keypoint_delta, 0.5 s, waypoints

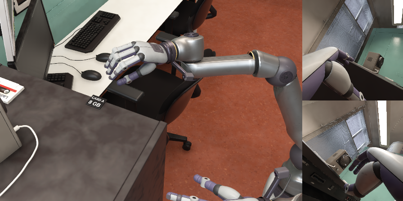R -91 565 616, -82 45 -35, -32 -87 -37, 37, tips 17 23 137, 25 77 138, 6 76 138, -14 77 134. L 75 615 315, -83 19 53, 55 49 68, 106, tips 17 12 136, 28 -115 137, 6 -116 138, -18 -116 134. Camera 1953, 0 73 68, 100 0 0

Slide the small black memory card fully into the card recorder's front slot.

R473499479486480502502504502t500507499i500492499m500495499r500497500 L500500500500500500500500500
